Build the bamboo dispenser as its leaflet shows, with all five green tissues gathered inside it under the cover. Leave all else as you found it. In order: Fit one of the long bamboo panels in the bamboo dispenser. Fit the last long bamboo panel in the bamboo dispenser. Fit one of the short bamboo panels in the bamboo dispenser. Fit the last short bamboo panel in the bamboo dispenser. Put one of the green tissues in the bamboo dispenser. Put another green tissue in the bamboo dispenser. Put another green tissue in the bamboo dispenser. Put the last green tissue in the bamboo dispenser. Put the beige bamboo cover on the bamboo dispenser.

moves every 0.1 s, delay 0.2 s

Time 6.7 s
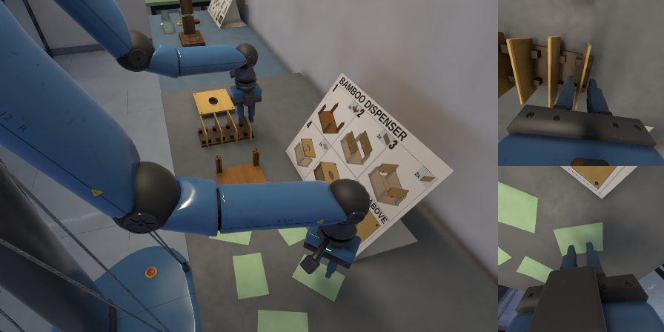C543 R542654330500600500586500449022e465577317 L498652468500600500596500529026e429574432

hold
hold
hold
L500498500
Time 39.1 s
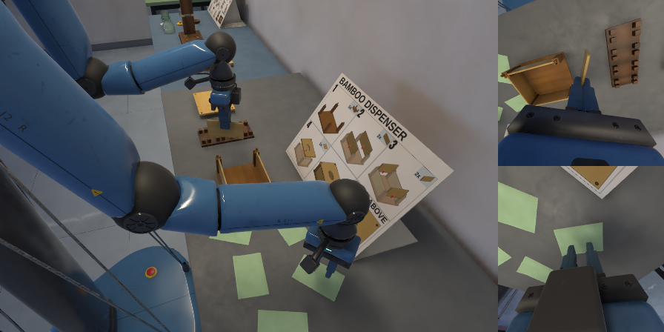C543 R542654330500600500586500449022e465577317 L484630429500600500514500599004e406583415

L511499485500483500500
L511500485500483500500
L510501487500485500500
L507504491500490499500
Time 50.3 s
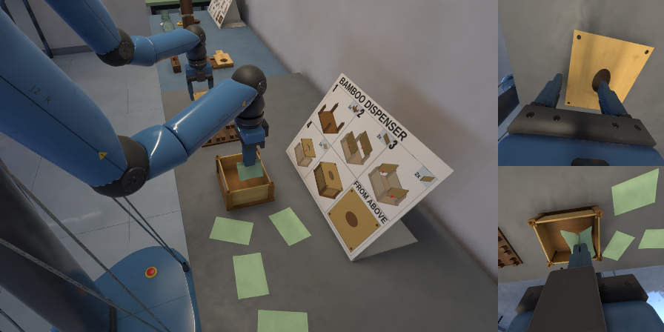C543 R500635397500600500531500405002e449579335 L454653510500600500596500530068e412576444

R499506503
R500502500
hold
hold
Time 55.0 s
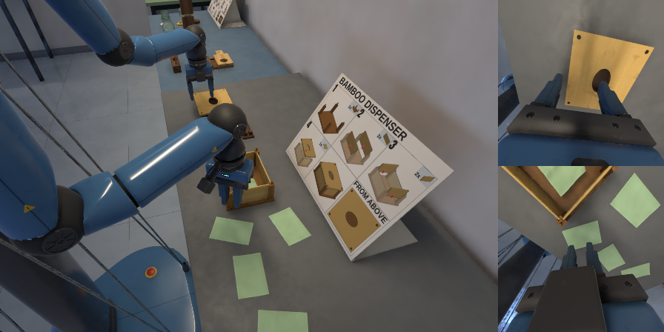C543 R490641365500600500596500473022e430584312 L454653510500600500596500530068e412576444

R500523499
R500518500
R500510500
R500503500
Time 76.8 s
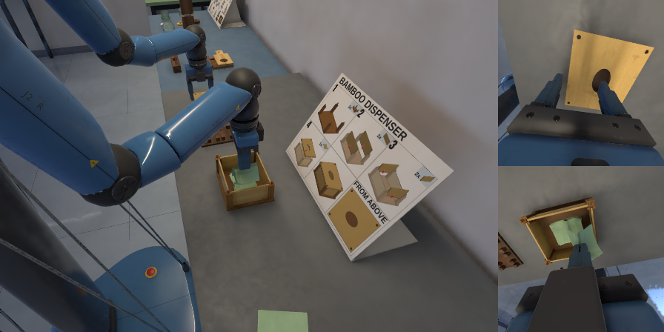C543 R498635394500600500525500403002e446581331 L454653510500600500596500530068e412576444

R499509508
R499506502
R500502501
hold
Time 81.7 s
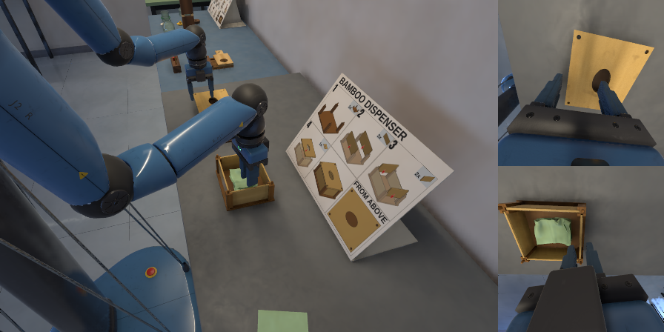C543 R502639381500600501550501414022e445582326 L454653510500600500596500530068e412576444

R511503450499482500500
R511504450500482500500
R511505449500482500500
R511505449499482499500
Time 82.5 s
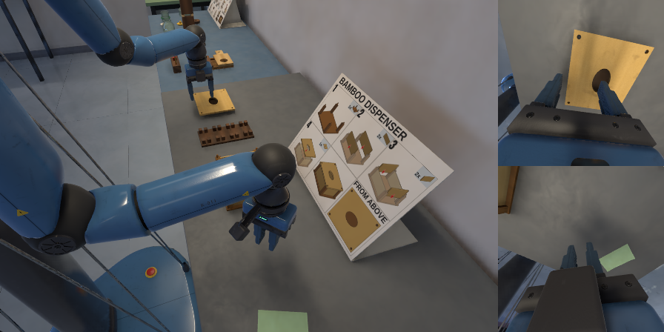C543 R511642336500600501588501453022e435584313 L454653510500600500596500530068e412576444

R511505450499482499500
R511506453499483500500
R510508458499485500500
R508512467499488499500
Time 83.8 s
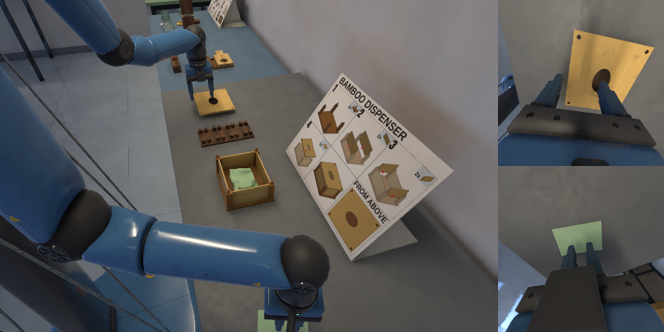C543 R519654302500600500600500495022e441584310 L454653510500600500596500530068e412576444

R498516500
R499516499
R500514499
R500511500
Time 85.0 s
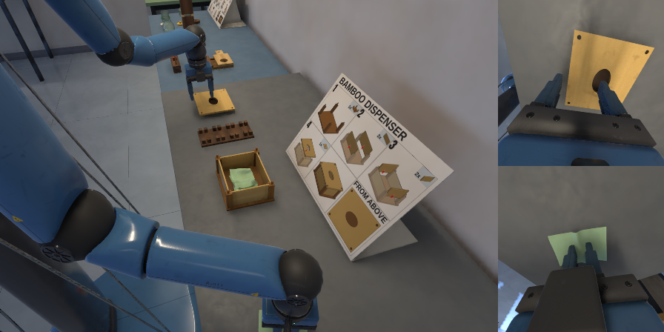C543 R519663301500600500600500495012e442584310 L454653510500600500596500530068e412576444

hold
R499494500500501500500
R499484501500503500500
R499470503500506500500
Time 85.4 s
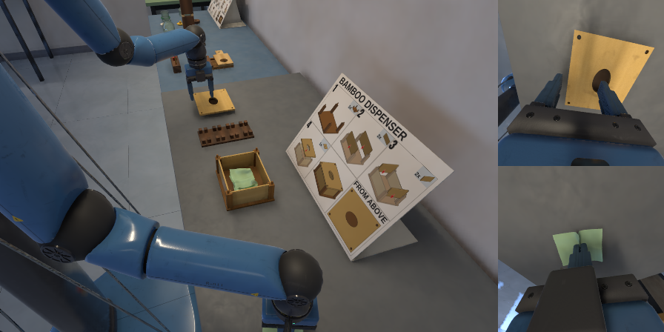C543 R519663301500600500600500495002e442584310 L454653510500600500596500530068e412576444

R498459507501508500500
R496457519501512500500
R493460532500516501500
R491468542500518501500
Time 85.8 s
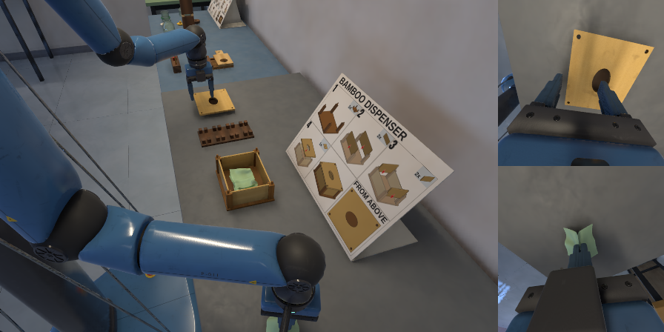C543 R518651303501600500599499487002e439584310 L454653510500600500596500530068e412576444

R490478548501518501500
R489486551501518501500
R488491554501519500500
R488496555501518500500
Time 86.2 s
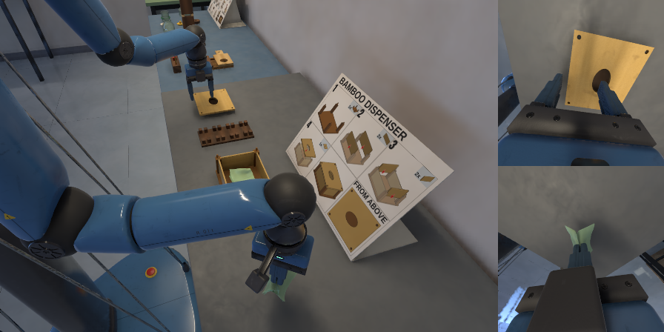C543 R515637320500600500593500462002e435584312 L454653510500600500596500530068e412576444

R488498555501518500500
R488499555501518501500
R488500555501517501500
R488500555501517500500
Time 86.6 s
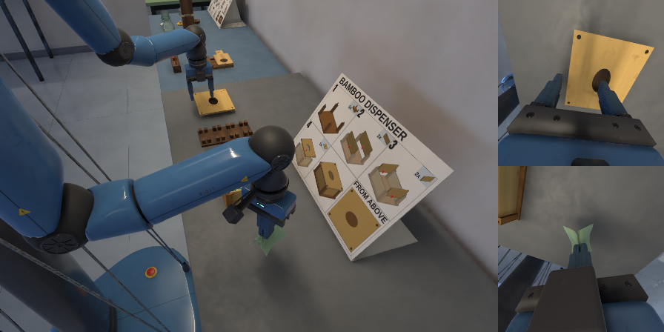C543 R509634344501600500579499438002e436584314 L454653510500600500596500530068e412576444

R488500556501518500500
R488500556501518500500
R488500555500517501500
R488500554500517501500
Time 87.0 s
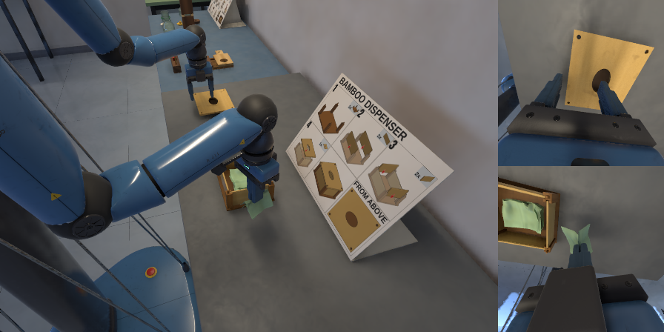C543 R504634368501600500560499420002e441583319 L454653510500600500596500530068e412576444

R489500552501516500500
R491501543501514500500
R493504533501511500500
R495508521501507500500
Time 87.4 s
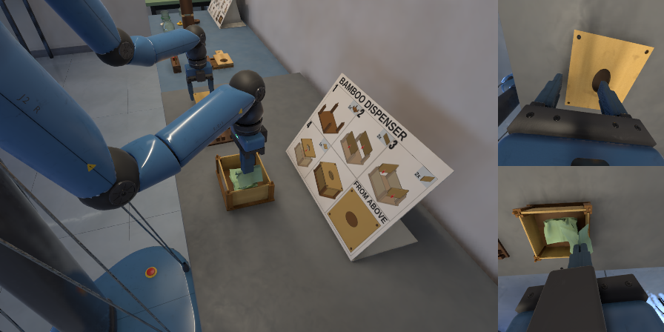C543 R499635391500600499538499407002e447581331 L454653510500600500596500530068e412576444

R498510510
R499507503
hold
hold
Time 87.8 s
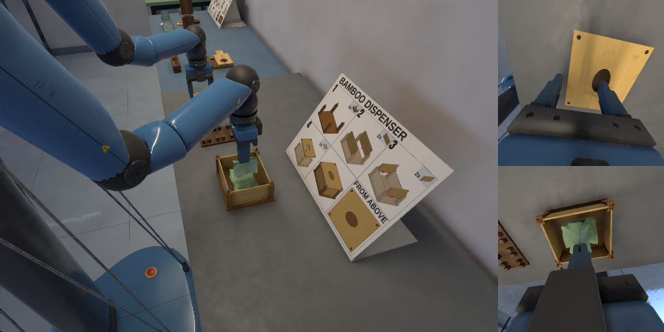C543 R497638401500600500527500404002e449579337 L454653510500600500596500530068e412576444

hold
R500500500500501500500
R500504500
R500511501
R500521501
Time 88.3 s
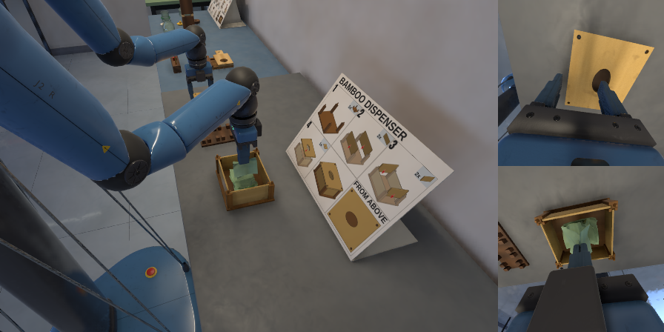C543 R497638401500600500527500404002e449579337 L454653510500600500596500530068e412576444

R500530500
R500532500
R500526500
R500519500
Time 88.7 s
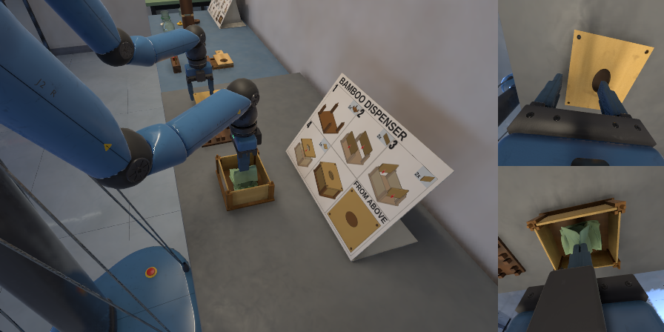C543 R497648401500600500527500404002e450578338 L454653510500600500596500530068e412576444

R500515500
R500510500500500500534
R500505500
hold
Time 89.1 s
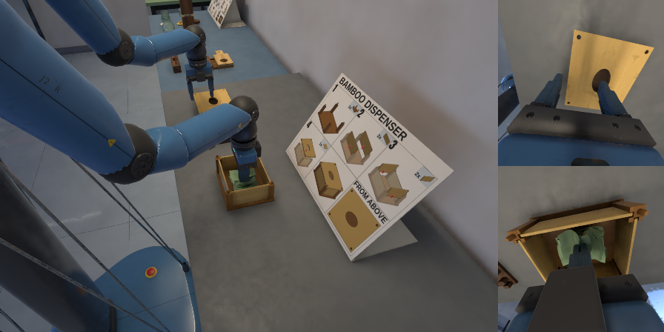C543 R497657401500600500527500404002e451577340 L454653510500600500596500530068e412576444

hold
hold
hold
hold
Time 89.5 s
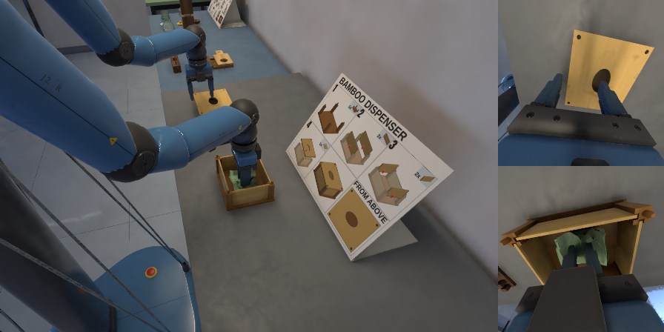C543 R497659402500600500527500404028e451577340 L454653510500600500596500530068e412576444

hold
hold
R500494500 L500504500
R500487500 L500509500
R500479500 L500512499
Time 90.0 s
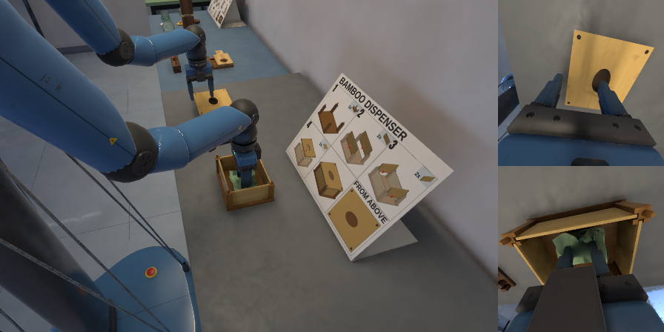C543 R497658401500600500527500404036e451577340 L454653510500600500596500530068e412576444

R499472499 L500512499
R499469498 L500511500
R499470494 L500508500500500500460
R498476480 L500505500500500500460
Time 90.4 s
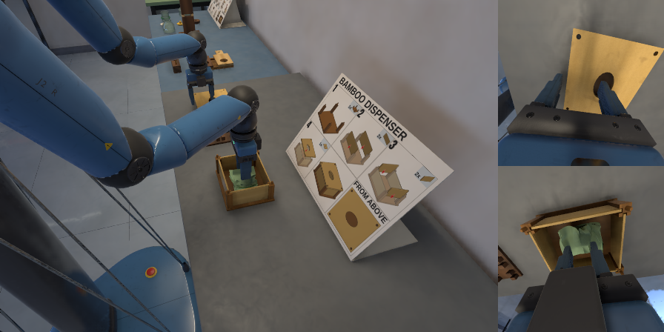C543 R497648401500600500527500404036e450578338 L454658510500600500596500530068e413576445

R496484466 L499501500500500500460
R494491456500499500500 L499499499
R493496450 L500499499501500500460
R493498448 L500499499501500500490
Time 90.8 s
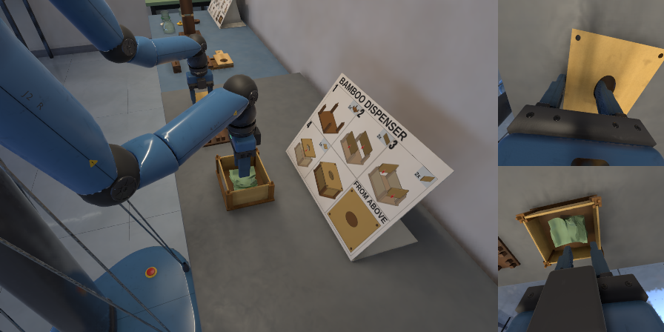C543 R496639391500600500527500404036e446581331 L454660510500600499596500530052e414575446

R494498448 L500500500500500500490
R494498449 L500500500500500500490
R494499449499499500500
R494499449
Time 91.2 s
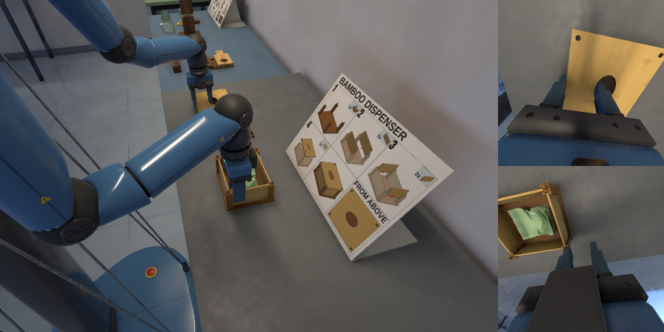C543 R493637368500600501528501404036e435584316 L454660510500600500596500530052e414575446

R493498449 L500498500
R494498452 L500492500
R495499457 L500483500
R496500468 L500474498
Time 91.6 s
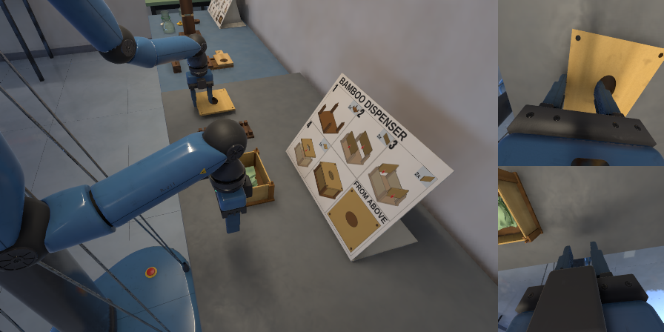C543 R490636346500600501528501404036e423584307 L454659510500600500596500530052e414575446

R497500480499499500500 L502467495
R499500490 L505468486
R500500496 L507474476
L510481464499501500500
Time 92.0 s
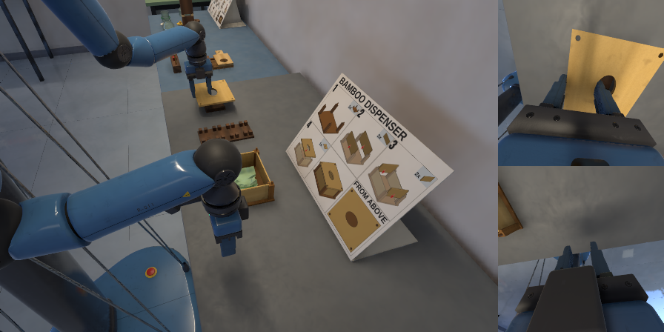C543 R489636334500600500529500404036e415583305 L455647508500600501596500530052e412577442

L513486456
L514492452
L514496451
L514498450
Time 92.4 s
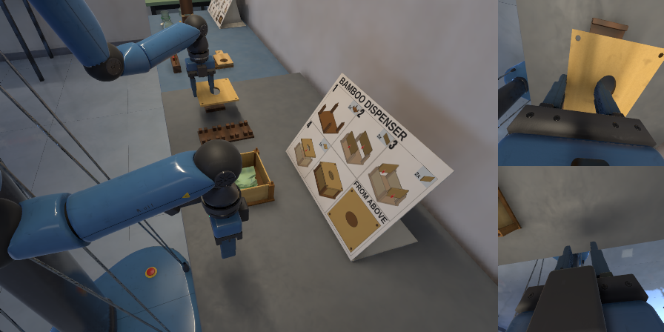C543 R489636334500600500529500404036e414583305 L459640492500600500596500529052e408581432

L515500450
L515500450
L514500450
L514499450
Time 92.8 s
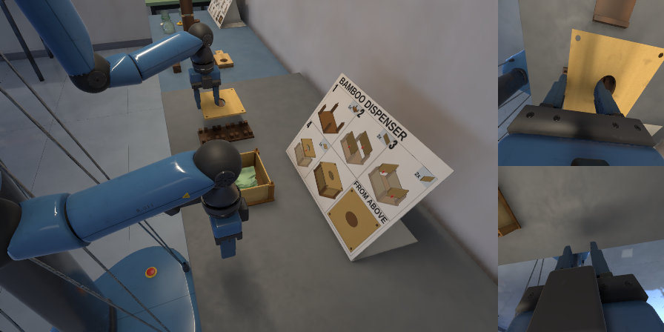C543 R489636334500600500529500404036e414583305 L466639470500600500596500529052e403583422

L515499450500501500500
L515499450
L515500450
L515500450
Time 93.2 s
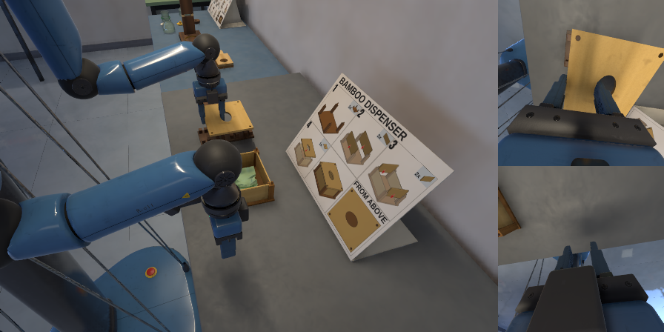C543 R489636334500600500529500404036e414583305 L472638448499600501596500528052e399584416

L515499450
L515499450
L515499450499501499500
L515499451
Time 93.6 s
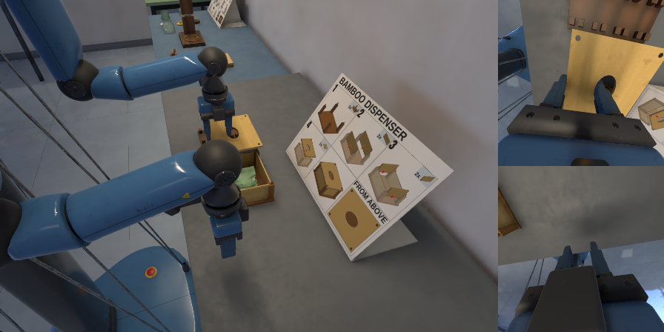C543 R489636334500600500529500404036e414583305 L478638426499600501596500528052e400584414

L514500454
L511501463
L508503473
L506506483
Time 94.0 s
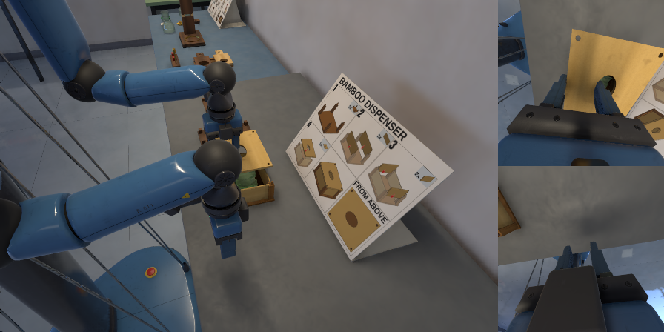C543 R489636334500600500529500404036e414583305 L484638405500600501596500527052e404584412

L504507490
L501506495
L500504499
L500503500
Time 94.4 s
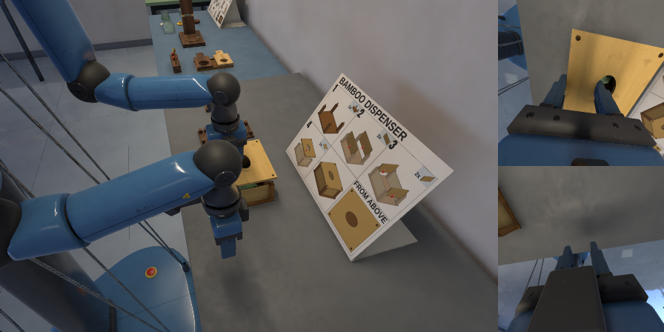C543 R489636334500600500529500404036e414583305 L486641398500600500596500527052e407583410

L500503500
hold
hold
hold
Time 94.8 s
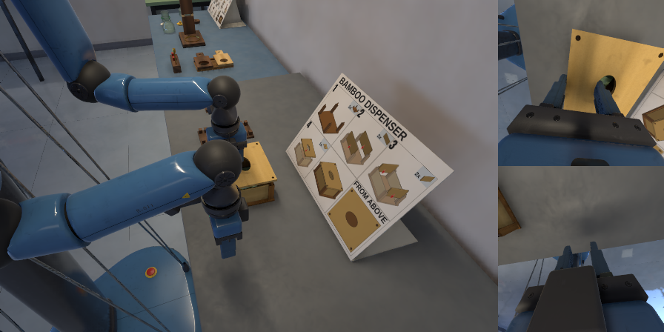C543 R489636334500600500529500404036e414583305 L487643398500600500596500527052e407583410

L499501500
L499503500
L499505500
L499505500499501500500
L500505500
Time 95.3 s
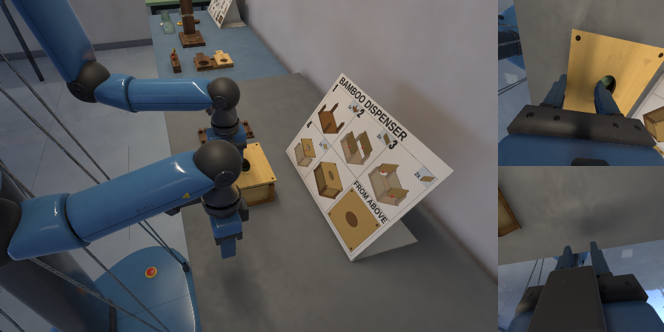C543 R489636334500600500529500404036e414583305 L486644398500600500596500527052e407583410

L500506500500500500500
L500506500
L500506500
hold
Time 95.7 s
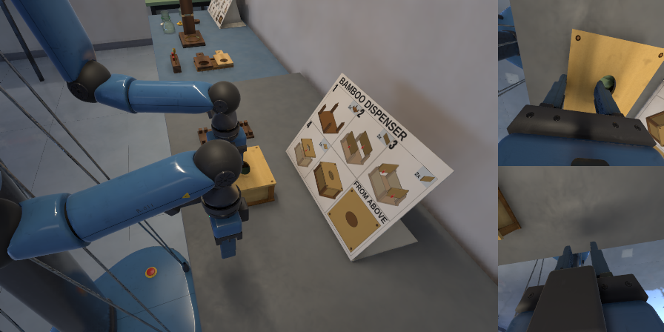C543 R489636334500600500529500404036e414583305 L486646398500600499596501527052e407583410

L499502500
hold
hold
L499503500500500500514
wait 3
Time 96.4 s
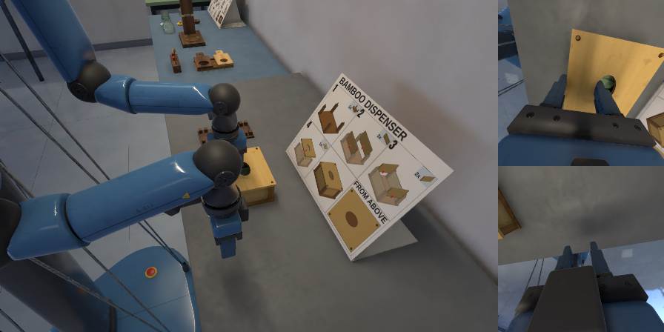C543 R489636334500600500529500404036e414583305 L486647398500600499596500527052e408583410

hold
hold
L500495500
L500487500
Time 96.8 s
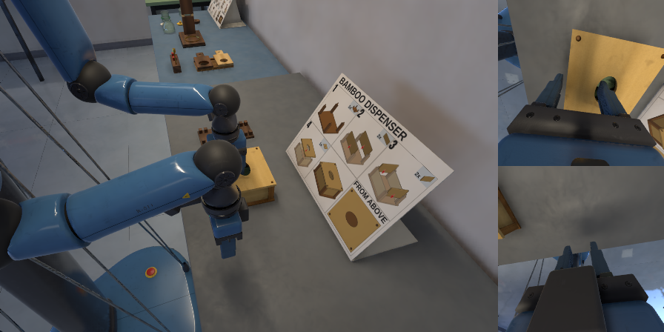C543 R489636334500600500529500404036e414583305 L486648398500600499596500527066e407583410

L499479500
L497473501
L488472502
L476476504
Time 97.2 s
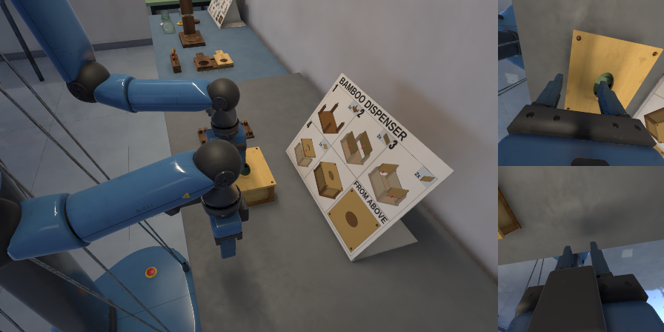C543 R489636334500600500529500404036e414583305 L486643398500600499596500527066e407583410

L465483505
L459488506
L462492505
L473495504
